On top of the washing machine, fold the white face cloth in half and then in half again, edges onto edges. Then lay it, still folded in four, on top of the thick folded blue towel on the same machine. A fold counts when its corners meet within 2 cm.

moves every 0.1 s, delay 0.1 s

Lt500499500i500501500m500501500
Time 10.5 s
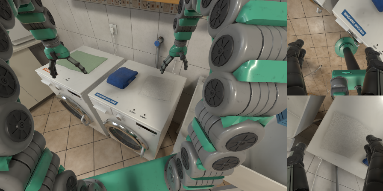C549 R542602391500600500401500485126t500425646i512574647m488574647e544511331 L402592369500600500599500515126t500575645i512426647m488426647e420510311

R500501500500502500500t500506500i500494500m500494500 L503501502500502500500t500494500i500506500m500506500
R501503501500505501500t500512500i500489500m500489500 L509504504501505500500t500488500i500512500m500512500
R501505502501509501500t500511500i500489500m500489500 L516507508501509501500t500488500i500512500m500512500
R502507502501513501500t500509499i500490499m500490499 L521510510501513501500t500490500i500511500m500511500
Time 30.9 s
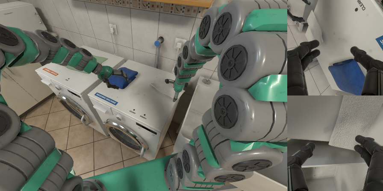C549 R550641379505596526522473594087t500447646i512551647m488552647e546524322 L461618377565575512428566480067t500543646i512458647m488459647e404532316

R510495508504482499500 L455492479501514501500
R510496509503482499500 L458493480502514502500
R510496509503482499500 L462495481502514502500
R510498508504482499500 L470497486501513501500
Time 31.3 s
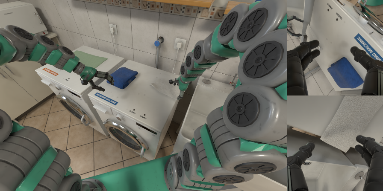C549 R554639382499595532496468595089t500446646i512552647m488552647e558524320 L442614368565576501424565496067t500543646i512458647m488459647e394531312

R510499508504482499500 L479497490500511501500
R509500508503482499500 L489499495500507501500
R509502508503482499500 L497500498500503500500
R509504508503482499500
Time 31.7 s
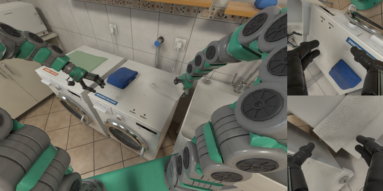C549 R558638386491593535470464588089t500446646i512552647m488552647e572527319 L433613363564577493424564508067t500543646i512458647m488459647e390531311

R510505508504482499500
R509506508504482499500
R508507507504482499500
R506508506504483499500
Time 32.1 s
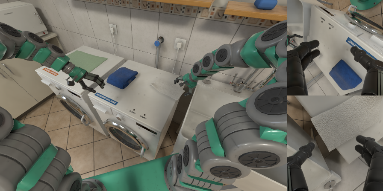C549 R562640389483592536448460575089t500446646i512552647m488552647e586534318 L433613363564577493424564509067t500543646i512458647m488459647e390532312

R504509503503483498500
R502509501503484498500
R501507500502487499500
R500503500501493500500
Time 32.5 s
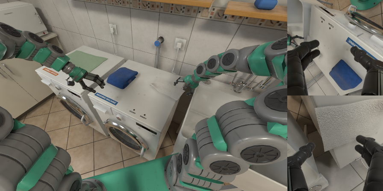C549 R564644391476590535430459558089t500446646i512552647m488552647e596542318 L433613363564577493424564509067t500543646i512458647m488459647e390532312

hold
hold
hold
R499512505501503501500
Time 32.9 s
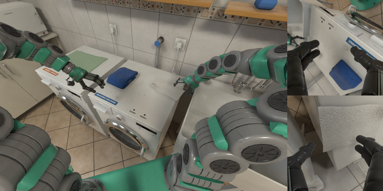C549 R564644391474590535426458553089t500446646i512552647m488552647e598544318 L433613363564577493424564509067t500543646i512458647m488459647e390532312

R498523508502505501500
R497527506503503502500
R497523503504501503500
R497517503504501505500
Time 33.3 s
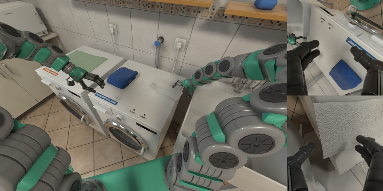C549 R563653393473588538429455555089t500446646i512552647m488552647e598548322 L433613363564577493424564509067t500543646i512458647m488459647e390532312

R495510505505500506500
R493503506505500506500
R492499506505500507500t500505500i500498500m500498500
R495497504505500506500t500511500i500492500m500492500
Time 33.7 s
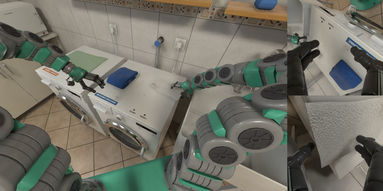C549 R560657396466583544434446552089t500446646i512552647m488552647e603556322 L433613363564577493424564509067t500543646i512458647m488459647e390532312

R499497501504500504500t500513500i500489500m500488500
R501498499503500503500t500509500i500489500m500488500
R501498499503500504500t500493500i500488500m500488500 L501500501t500497500i500503500m500503500
R501498499503500504500i500488500m500488500 L506501504499497502500t500492500i500508500m500508500
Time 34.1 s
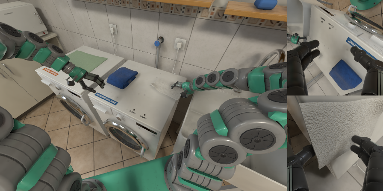C549 R560656396461579548437439549068t500456646i512541647m488541647e607561318 L433613363564577493424564509067t500543646i512459647m488459647e390532312

R502498498502500503500i500488500m500488500 L513502507499494503500t500488500i500512500m500512500
R503499498502500503500i500488500m500488500 L521503511499491504500t500488500i500512500m500512500
R503499498503500504500i500487500m500488500e510511489 L527504514498490505500t500488500i500512500m500512500
R503499497503500504500i500487500m500487500 L532504519498489505500t500498500i500501500m500502500
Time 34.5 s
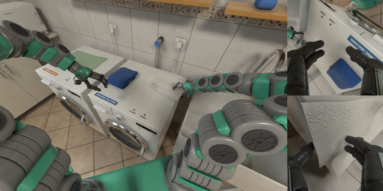C549 R561655396458575551441434547062t500449646i512527647m488527647e611565314 L439615367561579497420561500043t500530646i512470647m488470647e394530313

R503499497502500503500t500507500i500499499m500499499 L535505521498488505500t500493498i500505499m500506499
R503499498502500503500t500514499i500497498m500497498 L536506521499488505500t500496500i500504500m500504500
R503500498502500503500t500506500i500496500m500497500e508510491 L537506521499489505500t500495500i500505500m500505500
R502500498502499503500t500507500i500496501m500497501e506507493 L537507521499489505500t500500501i500501500m500501500
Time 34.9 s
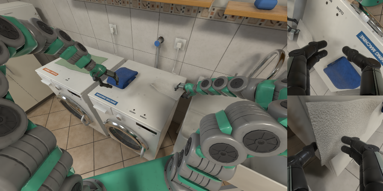C549 R562654395454571554444430544046t500457645i512520646m488520646e615569309 L454617376554584503417554485030t500524645i512476646m488477647e408528318

R502500498t500509500i500497501m500497501 L537508521498488505500t500494499i500505499m500506499
R502500498t500512500 L537509521498488505500t500499500i500502500m500501500
R502500498t500512500 L537510521499488505500t500495498i500504499m500504499
Rt500512500e501498500 L536510521499489505500t500502500i500500501m500499500
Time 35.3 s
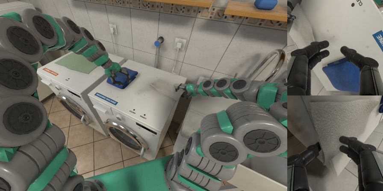C549 R563654394453569555445428543033t500467645i512517647m488517647e616571307 L469621385547588509417547470023t500520645i512479646m488480646e426527324

R502500499t500512500 L536511521499489505500
R502499499t500502499i500498499m500498499e500496500 L536511522499488505500t500503501
R501499499t500505498i500493498m500494498e500496500 L536512522499488505500
R501499498t500505498i500493498m500493498e500497500 L536514521499488505500
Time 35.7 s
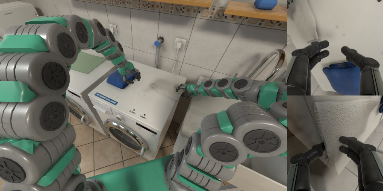C549 R563654393453569555445428543024t500475645i512516646m488515646e616570307 L484625394538592513420539455025t500522645i512479647m488480646e445529330

Rm500495499e501498499 L535516520498489505500
R502499499i500497500 L535516520499489505500
Rt500502500i500497500m500498500e500497501 L534518519499489505500
Rt500503500i500497500m500497500 L532519518499489505500
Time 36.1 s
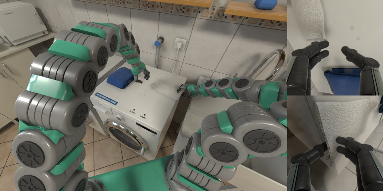C549 R564654393453569555445428543013t500480644i512509645m488510645e616569307 L499633402528595515425531441025t500522645i512479647m488479646e463536336

Rt500504499i500496499m500496499 L529518517499488504500
R501499500t500505499i500496499m500495499e500497501 L523520513499488504500
Rt500506499i500495499m500495499e500496501 L517518510499489505500
R500500499t500504499 L511515506499491504500
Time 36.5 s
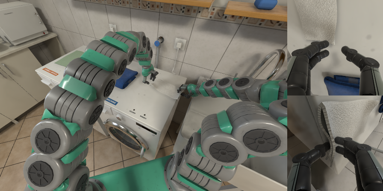C549 R564653393453569555445428543006t500483644i512506645m488506645e616568307 L510641408518597516434524429025t500522645i512479647m488479646e477546342

Rt500505499i500495499m500495499 L507512503499492503500
R500500500t500504499i500496499m500496499 L502507501
Rt500501500i500498500m500498500
Rt500503499i500497499m500497499
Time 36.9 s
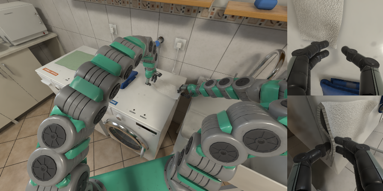C549 R564653393452569555445428543005t500483644i512505645m488506645e616567307 L512645409512598516440520423025t500522645i512479647m488479646e482552344

Rt500504499i500496499m500496499 L500500500
Rt500505498m500495498
Rt500506498i500495498
Rt500507498i500494498m500494498
hold
Rt500508497 L500502499
Rt500509497i500493497m500493497 L500511495
L500519490
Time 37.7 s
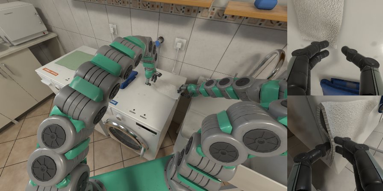C549 R564653393452569555445428543004t500483645i512504646m488505646e616567307 L512645409513598516440521423025t500522645i512479647m488479646e482552344

Rm500492497 L497518489
Rt500506498i500495498m500495498 L495511491
Rt500504499i500497499m500497499 L493508490
L494505490
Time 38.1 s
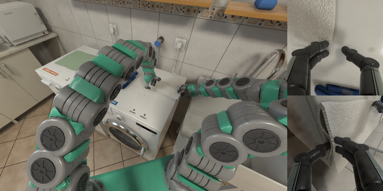C549 R564653393452569555445428543004t500483645i512504646m488505646e616567307 L511652405513598517440521423026t500522645i512479647m488479646e483553342

L495502493
Rt500505498i500496498m500495498 L496498496
Rt500506498i500495498 L498488497
Rt500507498 L498477498
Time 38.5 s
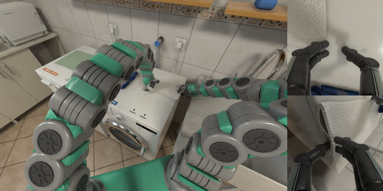C549 R564653393452569555445428543005t500483645i512505646m488505646e616567307 L509653402513598516440521423026t500522645i512479647m488479646e483551340

Rm500494498 L495471498500504501500
Rt500506498m500495498 L491471496499510502500
Rt500504499i500496499m500496499 L482471491499514503500
L473471488499516503500
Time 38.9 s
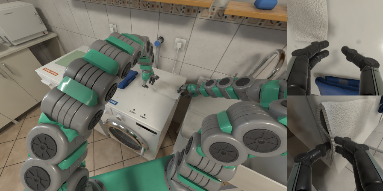C549 R564653393452569555445428543005t500483645i512505646m488505646e616567307 L507642401513598516434520427026t500522645i512479647m488479646e480544336

Rt500505498 L466473485498517503500
Rt500507498i500494498m500494498 L463477483498517504500
Rt500506498i500495498m500495498 L461481483498517504500
L460483483498518504500
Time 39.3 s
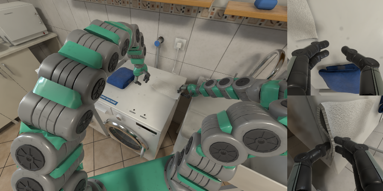C549 R564653393452569555445428543005t500483645i512504647m488505647e616568307 L493631395512599512418517445026t500522645i512479647m488479646e471534331

Rt500507498i500495498m500495498 L459484482498518504500
Rt500506498 L459487481498518504500
L459489481498518504500
L458488482498517504500
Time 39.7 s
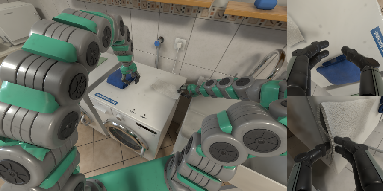C549 R564653393452569555445428543004t500483646i512504647m488505647e616568307 L476624387510599508406512467026t500522645i512479647m488479646e461527326

L458489481498517504500
Rt500507498m500494498 L458491481498518504500e478490488
Rt500506498m500495498 L458492480498518504500e479491488
L458492481498517504500
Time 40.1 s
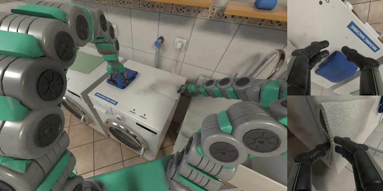C549 R564653393452569555445428543004t500483646i512504647m488505647e616568307 L459620379506600505401507492026t500522645i512479647m488479646e450521320

L461492483498517504500
Rt500507498 L465493485498517504500
Rt500506498 L473496488498515503500
L480498492499513503500
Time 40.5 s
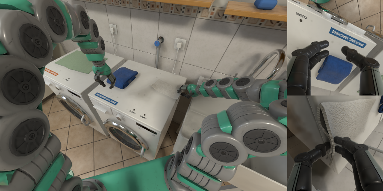C549 R564653392452569555445428543004t500483646i512504647m488504647e616568307 L442616372502600502401502517026t500522645i512479647m488479646e440517314

L489499496
L496499498499502501500
hold
hold
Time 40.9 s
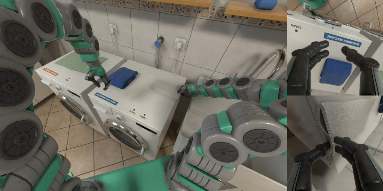C549 R564653392452569555445428543005t500483646i512504647m488504647e616567307 L437615369500600500404500528026t500522645i512479647m488479646e437517313

R498493501498500497500t500507498
R497486502495501494500t500506498
R494480504492501491500t500507498m500494498
R492477506491500489500t500508497i500494497m500494497
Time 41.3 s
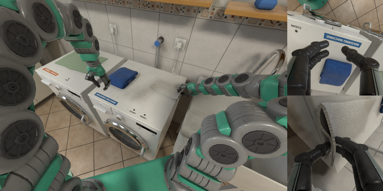C549 R564651393456573552442432545004t500483646i512504647m488504647e612561310 L437615369500600500404500528026t500522645i512479647m488479646e437517313

R489477508491500488500t500509496i500493497m500493497
R488479509491501487500t500510496m500493497
R486480512491501487500t500511496i500492497m500492497
R484483512490501488500t500512495m500492496
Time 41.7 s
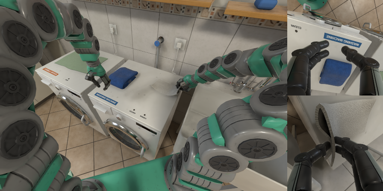C549 R560641396469585542432449554004t500483646i512503646m488504646e593539321 L437615369500600500404500528026t500522645i512479647m488479646e437517313

R482486513490501488500t500513495i500492497m500491496
R481488514491500488500t500514494i500491496m500491496
R479492515491500488500t500515494m500490496
R479493516491501488500t500516493i500491495m500490495
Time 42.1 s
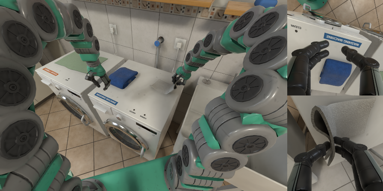C549 R553635401485594529426470560003t500482646i512502646m488503646e569528333 L437615369500600500404500528026t500522645i512479647m488479646e437517313

R478497516490501487500t500517493i500490495m500489495
R479499516490500487500
R478503515490500488500
R478504516491501488500
